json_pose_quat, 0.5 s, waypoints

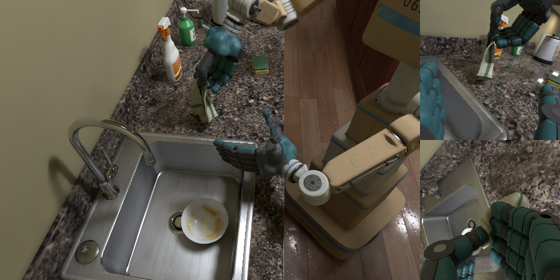R 590 -391 1063, 55 -8 -83, -80 -30 -51, 0, tips 0 -12 177, 43 12 183, 14 12 183, -14 12 183, -43 12 182. L 595 -168 989, -1 -99 -11, -97 -2 23, 156, tips 0 97 180, 43 -93 183, 14 -93 183, -14 -93 183, -43 -93 183. Camera 974 258 1650, -32 -56 -77, -81 58 -8
{"right": {"position": [0.590, -0.391, 1.063], "rotation": [0.140, -0.765, 0.573, -0.257], "gripper": 0.000, "thumb": [0.000, -0.012, 0.177], "index": [0.043, 0.012, 0.183], "middle": [0.014, 0.012, 0.183], "ring": [-0.014, 0.012, 0.183], "little": [-0.043, 0.012, 0.182]}, "left": {"position": [0.595, -0.168, 0.989], "rotation": [0.524, 0.582, -0.464, 0.414], "gripper": 0.156, "thumb": [0.000, 0.097, 0.180], "index": [0.043, -0.093, 0.183], "middle": [0.014, -0.093, 0.183], "ring": [-0.014, -0.093, 0.183], "little": [-0.043, -0.093, 0.183]}}

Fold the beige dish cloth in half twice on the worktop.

{"right": {"position": [0.622, -0.414, 1.099], "rotation": [0.142, -0.791, 0.501, -0.321], "thumb": [0.000, 0.002, 0.171], "index": [0.043, 0.005, 0.181], "middle": [0.014, 0.005, 0.181], "ring": [-0.014, 0.005, 0.181], "little": [-0.043, 0.005, 0.180]}}
